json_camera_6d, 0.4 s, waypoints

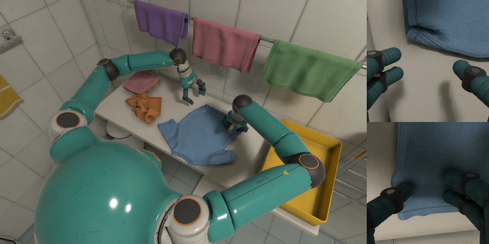R 234 25 967, 9 38 92, -85 -45 26, 30, tips 0 -24 145, 12 23 147, -12 23 146. L 64 -122 1021, 37 63 69, -69 68 -26, 54, tips 0 36 146, 12 -36 147, -12 -35 147. Base. Camera 1667, -2 -61 -79
{"right": {"position": [0.234, 0.025, 0.967], "rotation": [-0.515, 0.809, -0.284, -0.853, -0.449, 0.265], "gripper": 0.030, "thumb": [0.000, -0.024, 0.145], "index": [0.012, 0.023, 0.147], "middle": [-0.012, 0.023, 0.146]}, "left": {"position": [0.064, -0.122, 1.021], "rotation": [0.629, 0.376, -0.680, -0.685, 0.682, -0.257], "gripper": 0.054, "thumb": [0.000, 0.036, 0.146], "index": [0.012, -0.036, 0.147], "middle": [-0.012, -0.035, 0.147]}, "base": [0.000, 0.000, 0.000]}

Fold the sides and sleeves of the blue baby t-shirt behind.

{"right": {"position": [0.235, 0.028, 0.971], "rotation": [-0.516, 0.807, -0.288, -0.853, -0.453, 0.260], "gripper": 0.033, "thumb": [0.000, -0.027, 0.146], "index": [0.012, 0.024, 0.147], "middle": [-0.012, 0.024, 0.146]}, "left": {"position": [0.090, -0.120, 1.026], "rotation": [0.751, 0.335, -0.570, -0.527, 0.823, -0.211], "gripper": 0.039, "thumb": [0.000, 0.028, 0.146], "index": [0.012, -0.027, 0.147], "middle": [-0.012, -0.027, 0.147]}, "base": [0.000, 0.000, 0.000]}
